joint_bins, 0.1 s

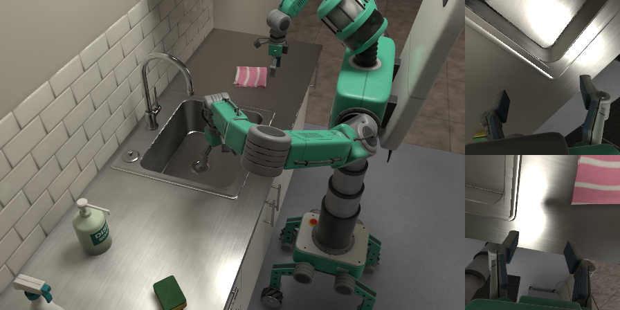R joints 151 31 25 127 -54 -49 52, 388 -269 153, 0 -1 -100, -1 -100 1, 70. L joints 133 51 46 119 -70 -71 13, 431 312 149, 0 -1 -100, -66 -75 0, 100. Torso joints 369. Base. Camera 63 1261 1124, 23 -69 -69, -95 -32 -1

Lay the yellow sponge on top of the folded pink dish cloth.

128 128 128 128 128 128 128 155 128 127 128 128 128 128 128 220 128 128 147 128
